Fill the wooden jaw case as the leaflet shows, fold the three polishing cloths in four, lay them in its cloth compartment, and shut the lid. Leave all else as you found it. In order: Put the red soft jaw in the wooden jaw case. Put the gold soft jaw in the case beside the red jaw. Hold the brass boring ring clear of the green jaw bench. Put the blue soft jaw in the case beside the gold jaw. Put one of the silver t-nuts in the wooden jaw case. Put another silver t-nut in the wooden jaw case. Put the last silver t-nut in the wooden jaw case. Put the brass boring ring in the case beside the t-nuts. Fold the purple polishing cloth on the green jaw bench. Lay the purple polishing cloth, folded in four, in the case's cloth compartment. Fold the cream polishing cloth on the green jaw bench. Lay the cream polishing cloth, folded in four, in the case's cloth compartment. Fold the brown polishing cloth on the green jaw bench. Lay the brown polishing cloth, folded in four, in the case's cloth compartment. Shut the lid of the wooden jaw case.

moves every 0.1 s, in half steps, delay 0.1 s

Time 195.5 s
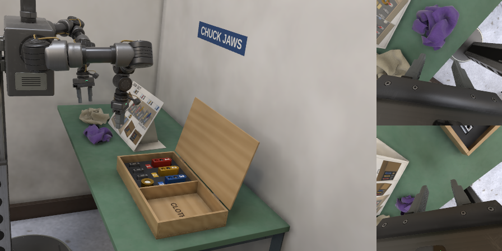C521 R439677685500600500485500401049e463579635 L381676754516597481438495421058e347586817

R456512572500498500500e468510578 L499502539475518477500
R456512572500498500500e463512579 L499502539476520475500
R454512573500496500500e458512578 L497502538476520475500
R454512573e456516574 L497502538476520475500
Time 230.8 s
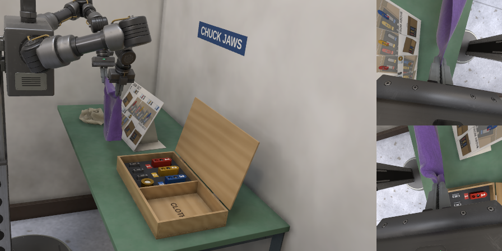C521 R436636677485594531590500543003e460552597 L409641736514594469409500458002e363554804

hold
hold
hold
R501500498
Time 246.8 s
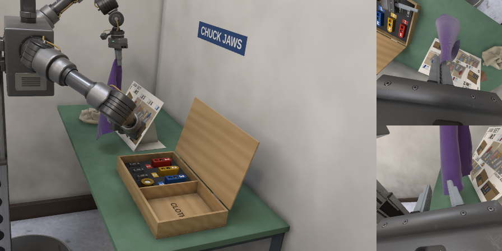C521 R432665674443514581582500557035e454613566 L429611716511599492438513577002e378522765

hold
hold
hold
hold
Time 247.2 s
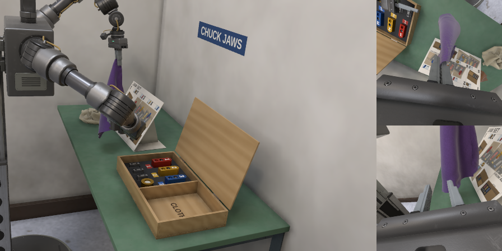C521 R432665674443514581582500557035e454613566 L429611716511599492438513577002e378522765

hold
hold
hold
hold
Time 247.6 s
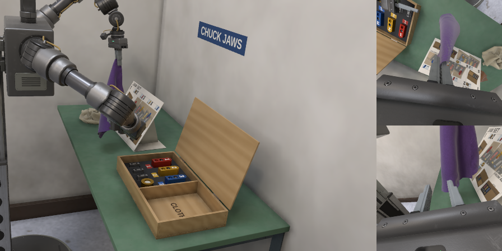C521 R432665674443514581582500557035e454613566 L429611716511599492438513577002e378522765

hold
hold
hold
hold
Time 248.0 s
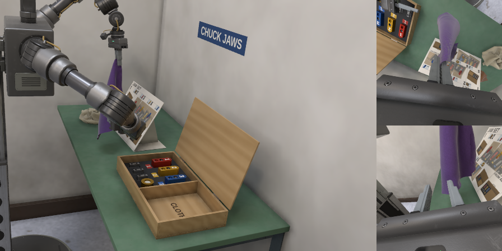C521 R432665674443514581582500557035e454613566 L429611716511599492438513577002e378522765

hold
hold
hold
hold
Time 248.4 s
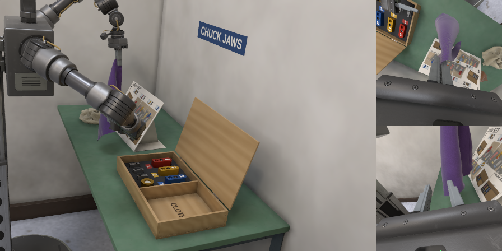C521 R432665674443514581582500557035e454613566 L429611716511599492438513577002e378522765

hold
hold
hold
hold
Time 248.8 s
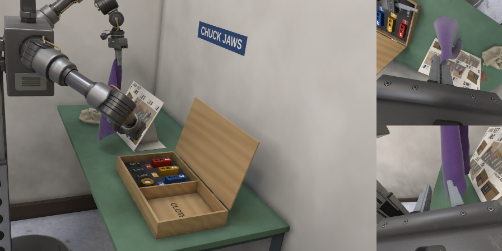C521 R432665674443514581582500557035e454613566 L429611716511599492438513577002e378522765

hold
hold
hold
hold
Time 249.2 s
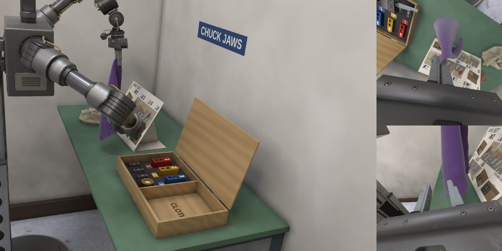C521 R432665674443514581582500557035e454613566 L429611716511599492438513577002e378522765

hold
hold
hold
hold
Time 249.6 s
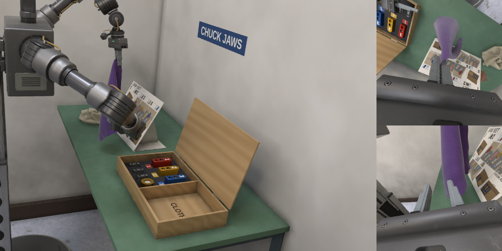C521 R432665674443514581582500557035e454613566 L429611716511599492438513577002e378522765

hold
hold
hold
hold
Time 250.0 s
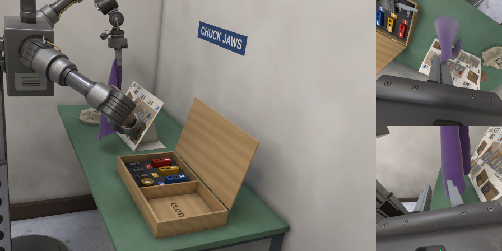C521 R432665674443514581582500557035e454613566 L429611716511599492438513577002e378522765

hold
hold
hold
hold
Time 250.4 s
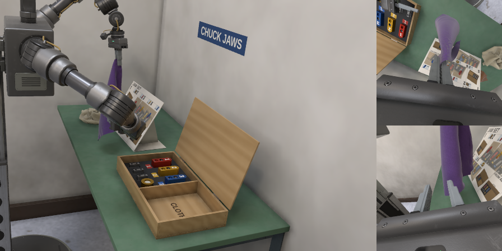C521 R432665674443514581582500557035e454613566 L429611716511599492438513577002e378522765

hold
hold
hold
hold
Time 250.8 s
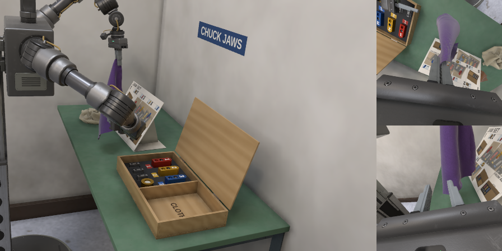C521 R432665674443514581582500557035e454613566 L429611716511599492438513577002e378522765

hold
hold
hold
hold
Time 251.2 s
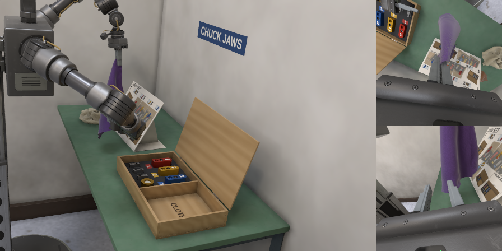C521 R432665674443514581582500557035e454613566 L429611716511599492438513577002e378522765

hold
hold
hold
hold
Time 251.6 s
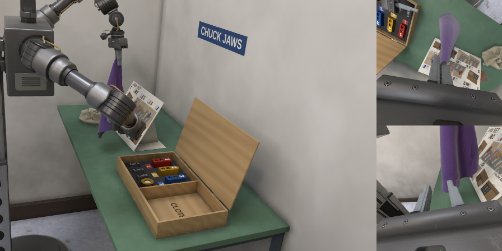C521 R432665674443514581582500557035e454613566 L429611716511599492438513577002e378522765

hold
hold
hold
hold
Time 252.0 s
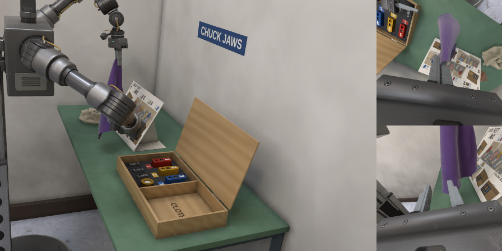C521 R432665674443514581582500557035e454613566 L429611716511599492438513577002e378522765

hold
hold
hold
hold
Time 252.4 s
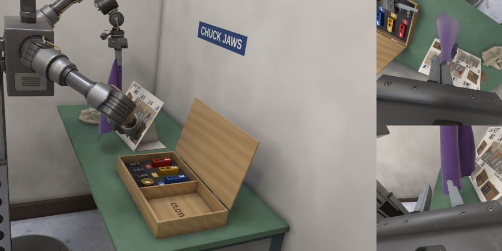C521 R432665674443514581582500557035e454613566 L429611716511599492438513577002e378522765

hold
hold
hold
hold
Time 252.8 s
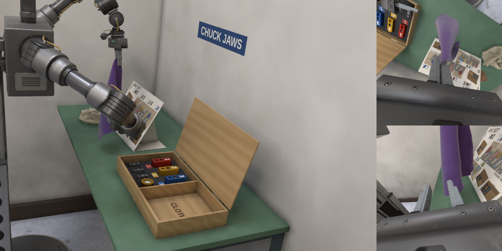C521 R432665674443514581582500557035e454613566 L429611716511599492438513577002e378522765

hold
hold
hold
hold
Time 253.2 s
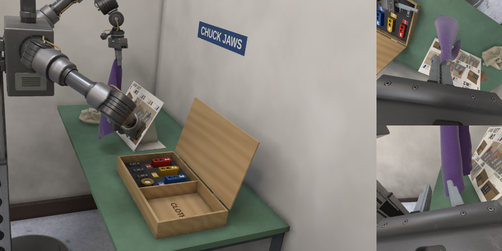C521 R432665674443514581582500557035e454613566 L429611716511599492438513577002e378522765

hold
hold
hold
hold
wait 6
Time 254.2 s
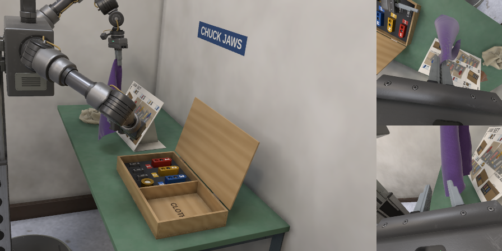C521 R432665674443514581582500557035e454613566 L429611716511599492438513577002e378522765

hold
hold
hold
hold
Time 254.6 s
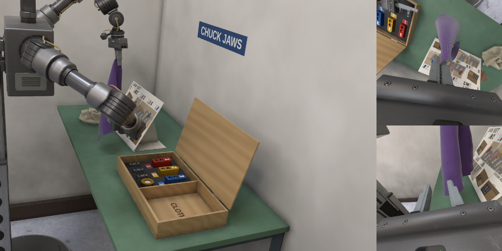C521 R432665674443514581582500557035e454613566 L429611716511599492438513577002e378522765

hold
hold
hold
hold
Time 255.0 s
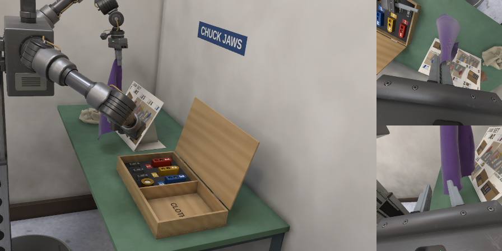C521 R432665674443514581582500557035e454613566 L429611716511599492438513577002e378522765

hold
hold
hold
hold
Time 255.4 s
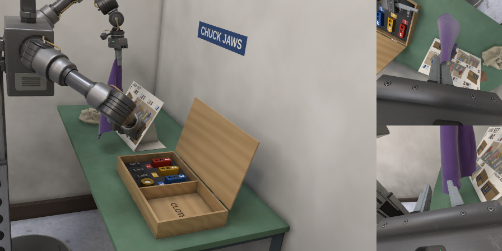C521 R432665674443514581582500557035e454613566 L429611716511599492438513577002e378522765

hold
hold
hold
hold
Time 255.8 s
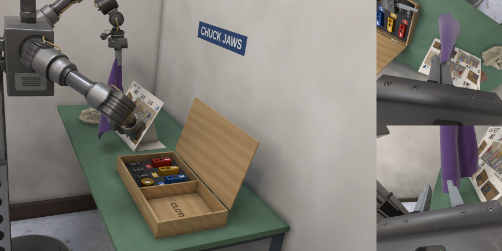C521 R432665674443514581582500557035e454613566 L429611716511599492438513577002e378522765

hold
hold
hold
hold
hold
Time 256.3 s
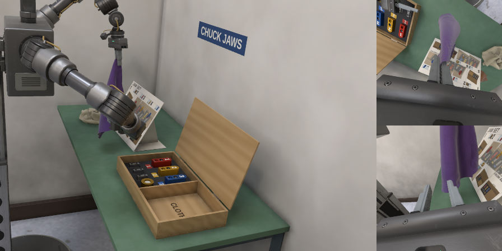C521 R432665674443514581582500557035e454613566 L429611716511599492438513577002e378522765

hold
hold
hold
hold
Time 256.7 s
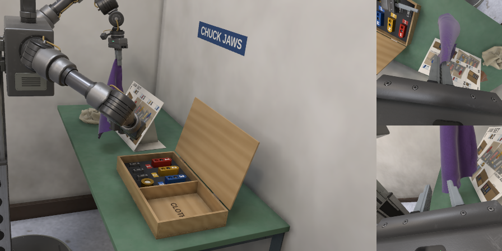C521 R432665674443514581582500557035e454613566 L429611716511599492438513577002e378522765

hold
hold
hold
hold
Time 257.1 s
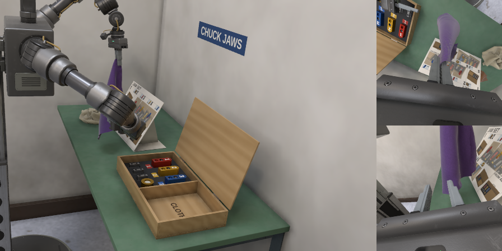C521 R432665674443514581582500557035e454613566 L429611716511599492438513577002e378522765

hold
hold
hold
hold
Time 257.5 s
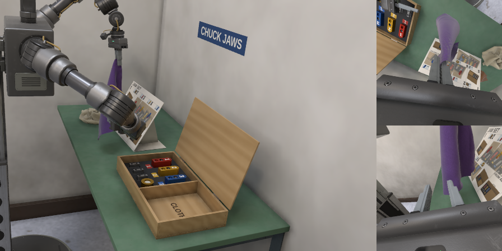C521 R432665674443514581582500557035e454613566 L429611716511599492438513577002e378522765

hold
hold
hold
hold
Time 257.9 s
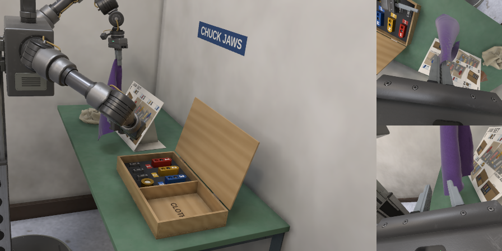C521 R432665674443514581582500557035e454613566 L429611716511599492438513577002e378522765

hold
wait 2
R502500501 L496500499500502500500
R504500505500498500500 L491502499
R507500507498494499500 L482502497502504501500
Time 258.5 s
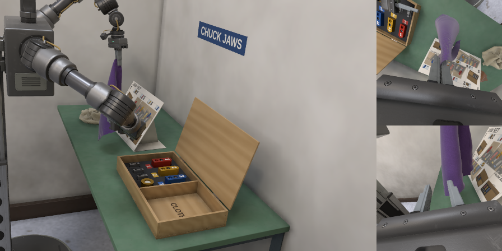C521 R432665674443514581582500557035e454613566 L429611716511599492438513578002e378522765

R509500511498492499500 L475502497502506501500
R513502512500490497500 L466504495502508501500
R515502516500488497500 L459506495502510501500
R518502520498486496500 L453508493503510502500
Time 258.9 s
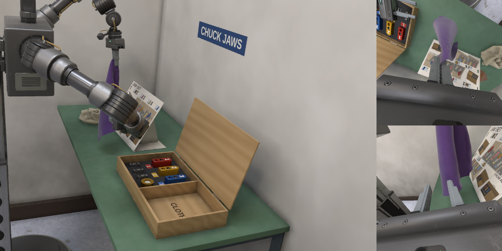C521 R434665676440515578579500561035e455612570 L425612716510599492441512580002e377521765

R521500522497484498500 L450508494503510502500
R524502525495482496500 L452512495502510501500
R529502528495480496500 L456514496502510501500
R531504532496478495500 L464518499502508501500e496496502
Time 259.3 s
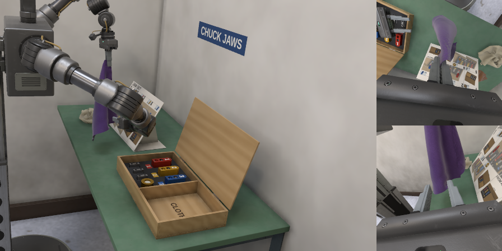C521 R438665679433517572573500568035e459611578 L417613714509599494446510583002e375520767

R533504533496476495500 L473520500502508501500
R532504531496476495500 L480524500
R532502528496478495500 L484526501500504500500
R528504526497480498500 L489528502500504500500
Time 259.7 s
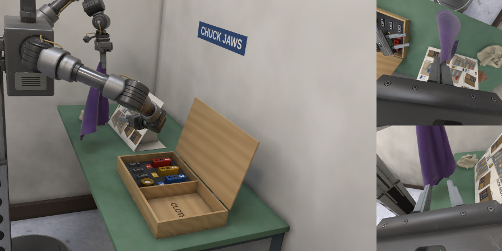C521 R444666685423521561562499579035e464608594 L411617714509599494450509586002e375520767

R526502526498482496500 L490528503
R521502522497484498500 L492526501
R519502518498486496500 L492524501500502500500
R515502513497488498500 L494520501
